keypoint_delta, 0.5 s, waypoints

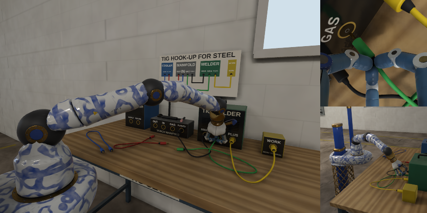R 311 305 829, 21 82 53, -34 57 -75, 5, tips 0 -10 130, 10 4 133, -10 3 134. Base. Camera 1216, 0 15 99, 100 -2 0

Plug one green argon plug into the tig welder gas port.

R502501504498503496501497503t500500500i495498496m507499496 B500500500
